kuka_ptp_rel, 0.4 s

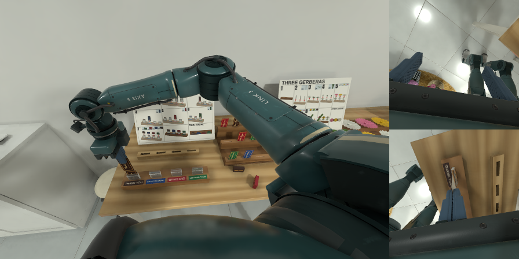R joints 98 4 -101 81 -79 81 8, 446 53 165, -2 1 -100, 92 -38 -2, 0. L joints 85 85 -75 120 94 -98 36, 352 378 213, 0 0 -100, 0 -100 0, 110. Torso joints 380. Base. Head -28 42. Camera 103 -39 534, 65 -35 -67, -47 -88 0

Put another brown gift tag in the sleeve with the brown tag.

R: PTP_REL {A1 -0.52, A2 -0.19, A3 -1.80, A4 -0.09, A5 -0.17, A6 -1.89, A7 -0.17}
L: PTP_REL {A1 -0.04, A2 0.02, A3 -0.03, A4 0.04, A5 -0.04, A6 0.06, A7 0.01}
